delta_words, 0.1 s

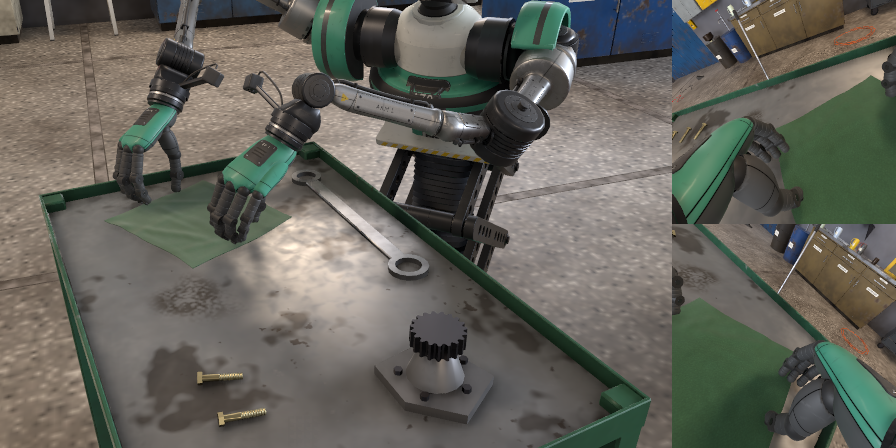R -293 493 1023, 12 98 -15, -64 -4 -77, 47, tips 15 16 125, 21 78 125, 4 78 125, -12 79 122, -27 80 110. L -148 486 902, -18 98 9, 65 5 76, 47, tips 15 -16 125, 21 -78 125, 4 -78 125, -12 -78 122, -27 -81 109. Camera 1357, 0 48 88, 100 1 0

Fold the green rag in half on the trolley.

R down 11 away 1 close 1t500500500i500500500m500500500r500500500 L right 1 down 12 away 1 close 1t500500500i500500500r500499500l500500500
